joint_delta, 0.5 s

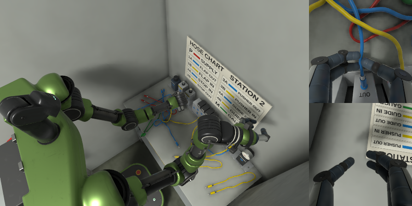R joints 1 42 130 -38 -101 -118, 644 -296 568, 82 0 -57, -15 97 -21, 24, tips 0 -21 145, 12 20 147, -12 20 147. L joints -10 26 66 -40 -85 -91, 652 194 34, 9 -2 -100, 24 97 0, 0, tips 0 10 130, 12 -8 132, -12 -7 131. Torso joints 681. Base. Camera 212 -380 1277, 22 48 -85, 83 -54 -10

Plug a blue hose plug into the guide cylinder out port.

R500500502500499499501t500500500i500500500m500500500 L498562401489466638516t500508499i500491499m500490500 B500500500
